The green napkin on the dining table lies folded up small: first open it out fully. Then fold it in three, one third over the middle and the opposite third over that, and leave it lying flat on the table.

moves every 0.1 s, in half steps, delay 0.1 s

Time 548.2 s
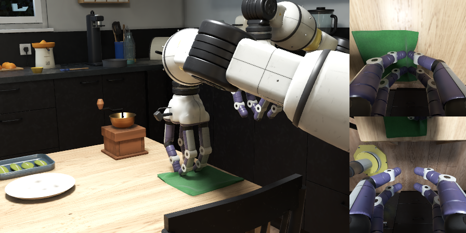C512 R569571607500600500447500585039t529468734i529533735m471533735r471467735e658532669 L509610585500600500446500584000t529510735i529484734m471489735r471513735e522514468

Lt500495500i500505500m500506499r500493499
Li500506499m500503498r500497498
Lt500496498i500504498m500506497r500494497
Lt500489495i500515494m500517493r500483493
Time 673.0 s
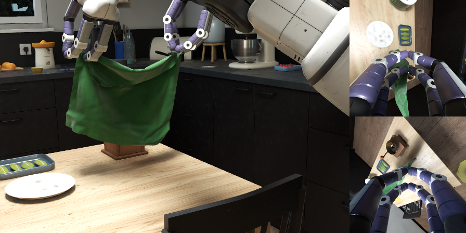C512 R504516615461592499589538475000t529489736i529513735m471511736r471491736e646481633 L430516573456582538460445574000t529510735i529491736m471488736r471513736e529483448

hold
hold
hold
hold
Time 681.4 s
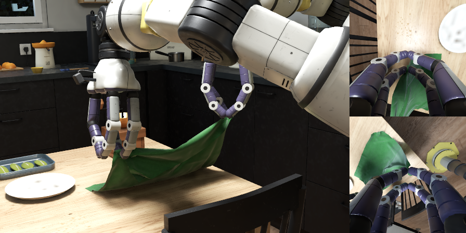C512 R538560563498599490598500478000t529489736i529513735m471511736r471491736e640487632 L458578530496597476441517579000t529510735i529491736m471487737r471511735e520498448

hold
hold
hold
hold
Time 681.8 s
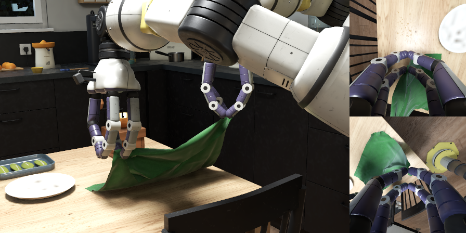C512 R538560563498599490598500478000t529489736i529513735m471511736r471491736e640487632 L458578530496597476441517579000t529510735i529491736m471487737r471511735e520498448

hold
hold
hold
hold
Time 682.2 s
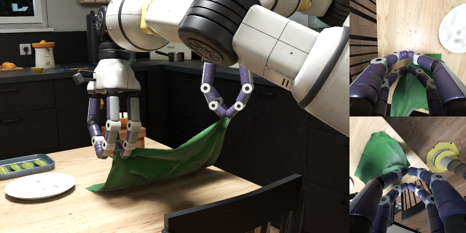C512 R538560563498599490598500478000t529489736i529513735m471511736r471491736e640487632 L458578530496597476441517579000t529510735i529491736m471487737r471511735e520498448

hold
hold
hold
hold
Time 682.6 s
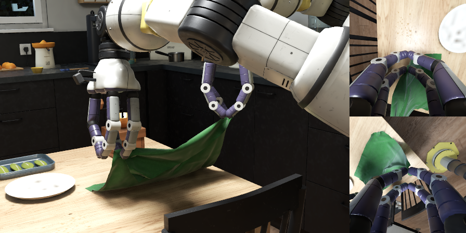C512 R538560563498599490598500478000t529489736i529513735m471511736r471491736e640487632 L458578530496597476441517579000t529510735i529491736m471487737r471511735e520498448

hold
hold
hold
hold
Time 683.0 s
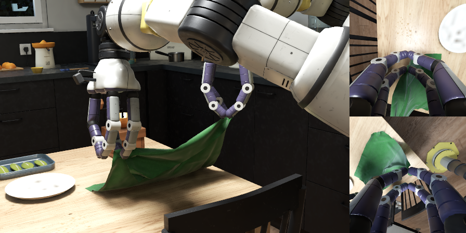C512 R538560563498599490598500478000t529489736i529513735m471511736r471491736e640487632 L458578530496597476441517579000t529510735i529491736m471487737r471511735e520498448

hold
hold
hold
hold
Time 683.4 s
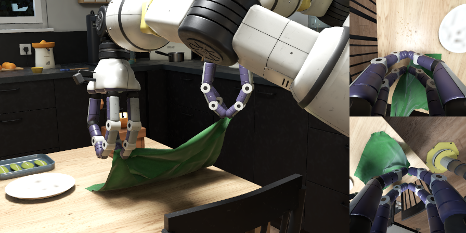C512 R538560563498599490598500478000t529489736i529513735m471511736r471491736e640487632 L458578530496597476441517579000t529510735i529491736m471487737r471511735e520498448

hold
hold
hold
hold
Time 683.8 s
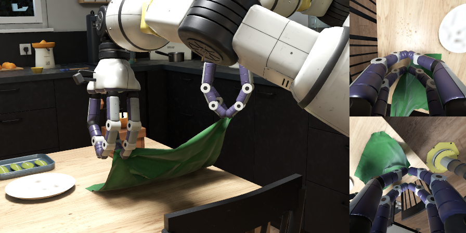C512 R538560563498599490598500478000t529489736i529513735m471511736r471491736e640487632 L458578530496597476441517579000t529510735i529491736m471487737r471511735e520498448

R506516491500502500500 L506508513504510502500
R513534483500506500500 L511518526508520505500
R516546476500506500500t500515494i500480492m500480491r500521491 L517524536510528505500
R517550474500506500500t500517492i500477490m500476489r500524489 L521528546512532504500
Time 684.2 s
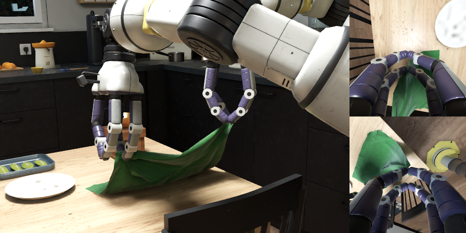C512 R539565560497599490597500475000t529489736i529513735m471511736r471491736e640488633 L459581534491598480449513585000t529510735i529491736m471487737r471511735e520497446

R520554471500506500500t500519491i500474488m500473487r500527487e500504504 L524528551513532506500e497494483
R523558468497506499500t500521490i500471486m500470485r500530484e499504503 L525530557515532505500e496498486
R523558468497506499500t500523488i500468484m500467483r500533482e496508505 L527530561514532503500e494508494
R521560466498506501500t501526487i500465482m500465481r500536480 L526534566512530500500e494516506
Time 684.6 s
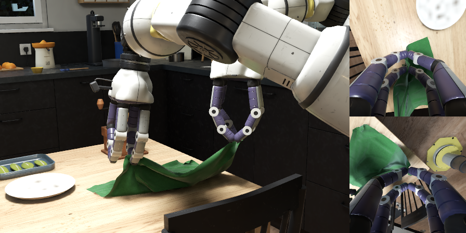C512 R544577554497599490596500471000t529489736i529513735m471511736r471491736e640489633 L464587546484598491471504595000t529510735i529491736m471487737r471511735e520497444

R521562466500506500500 L528538570509528499500
R523558468499506498500 L527536568504526500500
R521554469497506499500 L526538566503526501500
R520552471498506501500 L525540564503526501500
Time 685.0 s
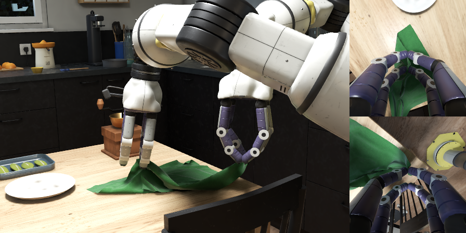C512 R548590546497600491594500466000t529489736i529513735m471510735r471492736e638491633 L469595560483598497491501600000t529510735i529491736m471487737r471511735e519501449

R517548474498506501500 L522536559503522501500
R514540477497506499500 L517534548503520501500
R511528484 L514528538503516501500
R510522485500502500500 L510524529503512501500
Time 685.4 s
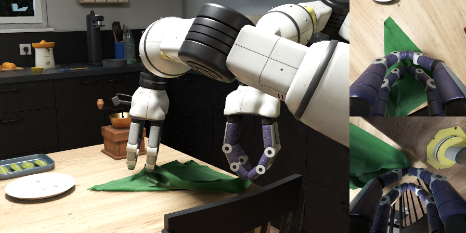C512 R552600541496599491592500462000t529489736i529513735m471510735r471492736e636493632 L474603572483598500508501600000t529510735i529491736m471487737r471511735e520507458

L505512516503506501500
Rt500520490i500472487m500471486r500529485
R501500502t500521490i500471486 L500500500
Rt500516493i500478491m500478490r500523490
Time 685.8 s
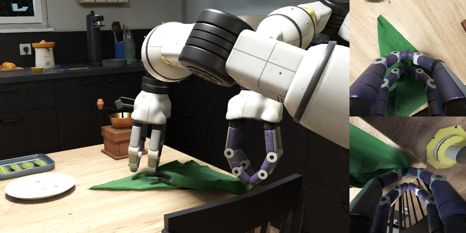C512 R553602539496600491592500461000t529489736i529513735m471510735r471491736e635493631 L475605575483598502512500599000t529510735i529491736m471487737r471511735e520509461

Rt501513494i500482492m500482492r500519491
hold
Rr500519491
Rm500481492
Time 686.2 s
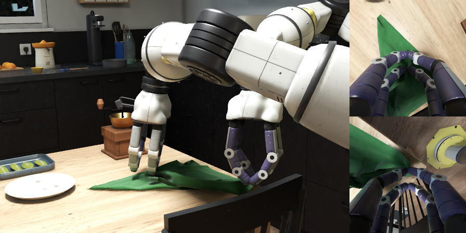C512 R553602539496599491592500461000t529489736i529513735m471511736r471491736e635493631 L475605575483598502512500599000t529510735i529491736m471487737r471511735e520509460

hold
hold
hold
hold
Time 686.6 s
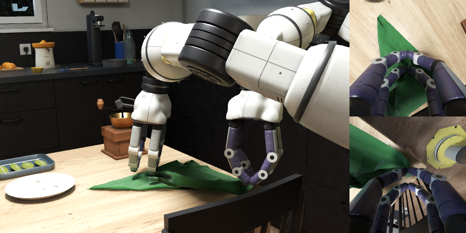C512 R553602540496599491592500461000t529489736i529513735m471511736r471491736e635493631 L475605575483598502512500599000t529510735i529491736m471487737r471511735e520509460

hold
hold
hold
hold
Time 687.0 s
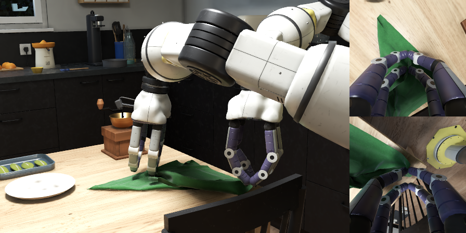C512 R553602540496599491592500461000t529489736i529513735m471511736r471491736e635493631 L475605575483598502512500599000t529510735i529491736m471487737r471511735e520509460

hold
hold
hold
hold
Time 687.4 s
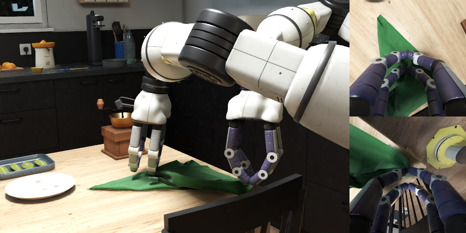C512 R553602540496599491592500461000t529489736i529513735m471511736r471491736e635493631 L475605575483598502512500599000t529510735i529491736m471487737r471511735e520509460

hold
hold
hold
hold
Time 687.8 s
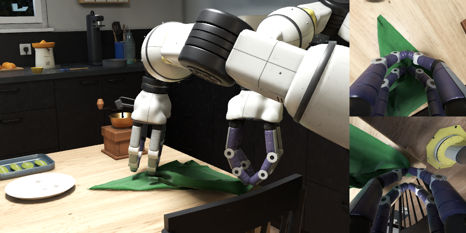C512 R553602540496599491592500461000t529489736i529513735m471511736r471491736e635493631 L475605575483598502512500599000t529510735i529491736m471487737r471511735e520509460

hold
hold
hold
hold
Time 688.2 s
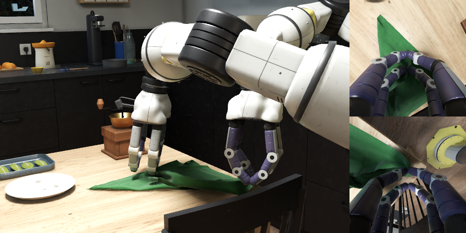C512 R553602539496599491592500461000t529489736i529513735m471511736r471491736e635493631 L475605575483598502512500599000t529510735i529491736m471487737r471511735e520509460

hold
hold
hold
hold
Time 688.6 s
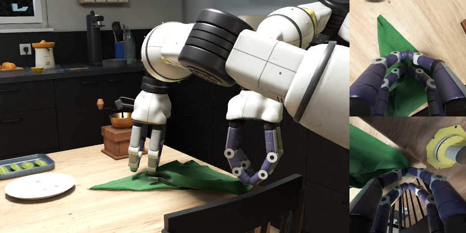C512 R553602539496599491592500461000t529489736i529513735m471511736r471491736e635493631 L475605575483598502512500599000t529510735i529491736m471487737r471511735e520509460

hold
hold
hold
hold
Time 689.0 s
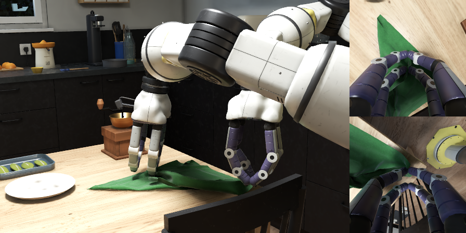C512 R553602539496599491592500461000t529489736i529513735m471511736r471491736e635493631 L475605575483598502512500599000t529510735i529491736m471487737r471511735e520509460

hold
hold
hold
hold
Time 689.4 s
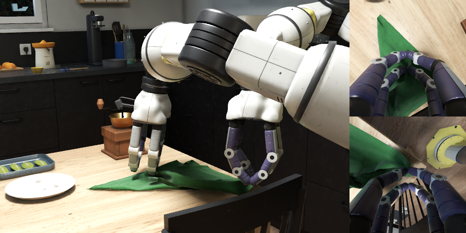C512 R553602539496599491592500461000t529489736i529513735m471511736r471491736e635493631 L475605575483598502512500599000t529510735i529491736m471487737r471511735e520509460

hold
hold
hold
hold
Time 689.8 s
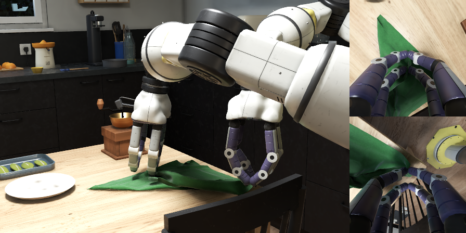C512 R553602540496599491592500461000t529489736i529513735m471511736r471491736e635493631 L475605575483598502512500599000t529510735i529491736m471487737r471511735e520509460

hold
hold
hold
hold
